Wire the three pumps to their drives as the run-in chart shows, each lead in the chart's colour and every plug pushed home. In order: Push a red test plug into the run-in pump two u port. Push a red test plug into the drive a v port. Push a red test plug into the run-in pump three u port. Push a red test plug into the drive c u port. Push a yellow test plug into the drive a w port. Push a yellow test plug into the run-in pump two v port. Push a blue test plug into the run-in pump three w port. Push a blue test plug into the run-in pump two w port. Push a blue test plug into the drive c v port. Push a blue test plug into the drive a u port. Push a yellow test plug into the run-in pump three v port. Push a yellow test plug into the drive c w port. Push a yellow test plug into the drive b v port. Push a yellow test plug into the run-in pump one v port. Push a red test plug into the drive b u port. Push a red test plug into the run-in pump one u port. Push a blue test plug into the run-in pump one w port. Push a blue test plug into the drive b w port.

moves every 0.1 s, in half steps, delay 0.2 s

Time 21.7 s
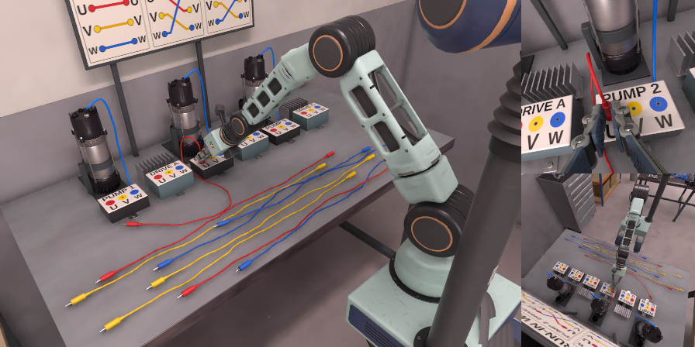C534 R450663512448567553573503568011e532557429

hold
R500500500
hold
hold
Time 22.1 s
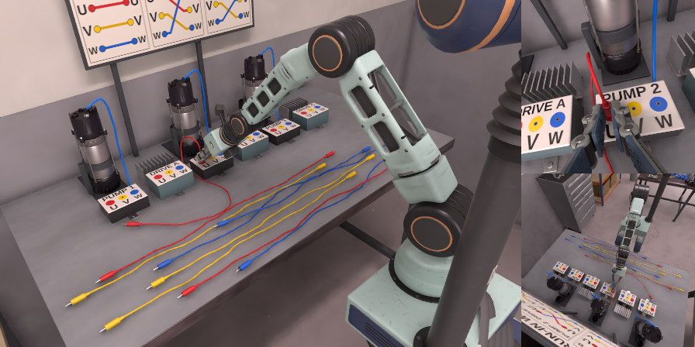C534 R450663512448568553573503568011e531556428

hold
R500500500499500498511
hold
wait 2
R503498497
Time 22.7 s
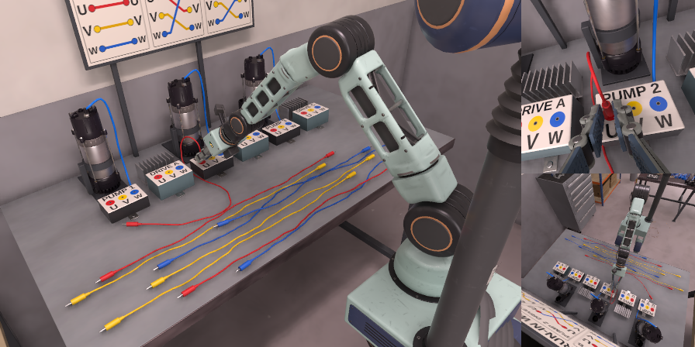C534 R449663512449568552573502568021e531556428

R519492481
R535482461497502503500
R542466442485512507503
R536456433472524511500
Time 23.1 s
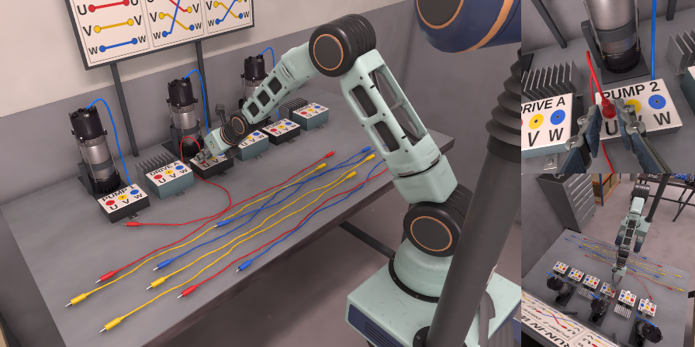C534 R451662510449568552573502568022e533555427

R518462441465530514500
R500472451463532515500
R493478460461534517500
R489478461461534517500
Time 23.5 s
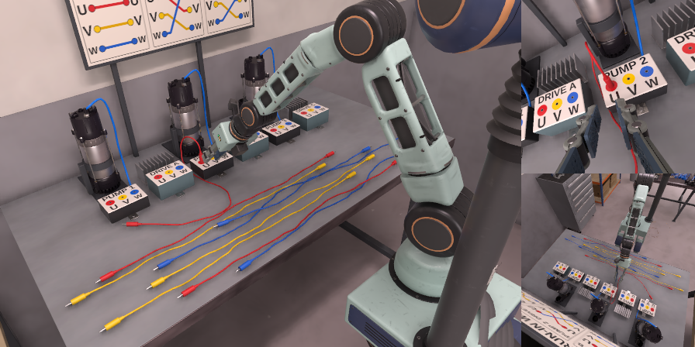C534 R458654497450572548581519555025e541546417

R490480463463534515500
R484484459463532517500
R485486461463532517500
R483490461461534517500
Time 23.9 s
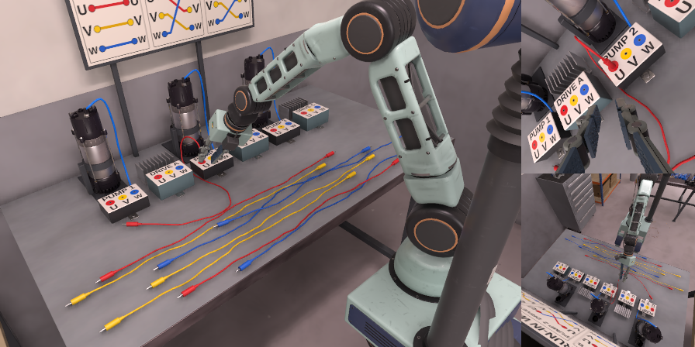C534 R457649489453579539588541524025e542544411

R479494463463534517500
R477498463463532517500
R476502466463532517500
R474508467463532517500
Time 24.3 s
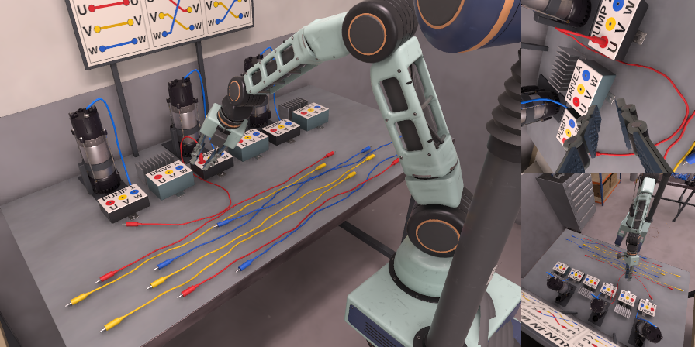C534 R453647480451582529584554488025e542543409

R470512468463532517500
R470514472463532517500
R469516477461534517500
R469520477461534517500
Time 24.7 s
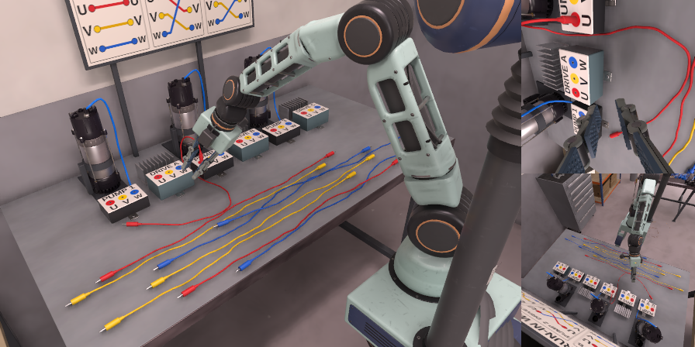C534 R447648473447583519570555454025e540544410

R469520477463532517500
R471520476465532516500
R471522476464532518500
R471524476464534518500
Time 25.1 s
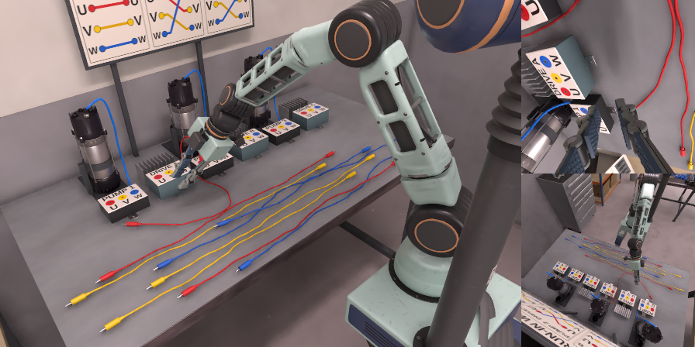C534 R440652468441580510547544424025e537547414

R471524476463534517500
R467524471463534517500
R464530468463532517500
R459534465465530516500
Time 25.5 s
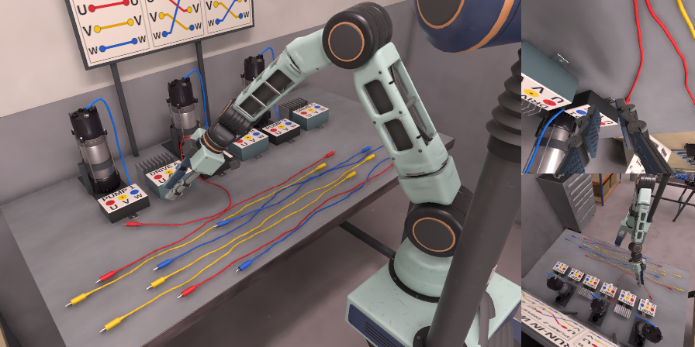C534 R433657462433574505520525405025e536549419

R456536464477522512500
R459532467487512506500
R474518479
hold
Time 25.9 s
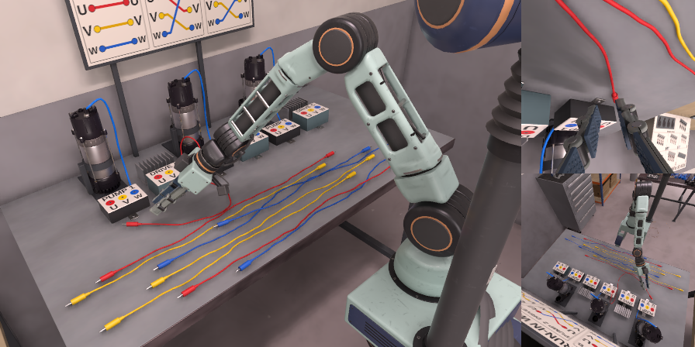C534 R425664455426567504498503400025e532554425

hold
hold
R484506501
R463512504
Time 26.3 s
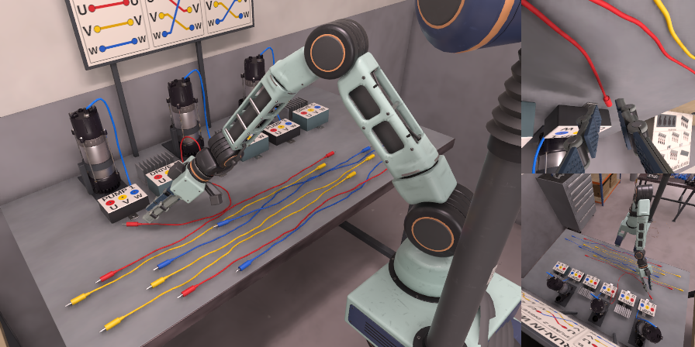C534 R422667452426567503496501400025e529556425

R446520503498500501500
R444522504
R459524503
R480520503
